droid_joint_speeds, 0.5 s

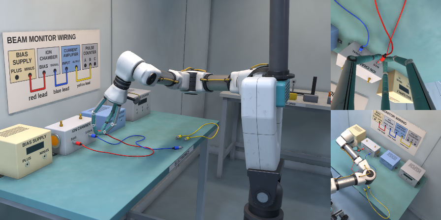R joints 85 29 -75 118 62 -96 -18, 627 -7 95, 41 7 -91, -20 98 -1, 6, tips 0 -20 198, 0 1 198, -7 1 201. Torso joints 281. Base. Camera -110 1046 525, 39 -88 -26, -91 -42 4

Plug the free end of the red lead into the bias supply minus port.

[0.01, -0.53, -0.13, -0.37, -0.16, -0.09, 0.37, 0.85, 0.000, 0.000, 0.000, 0.000, 0.000, 0.000, 0.000, 0.000, 0.000, 0.000, 0.000, 0.000, 0.000]
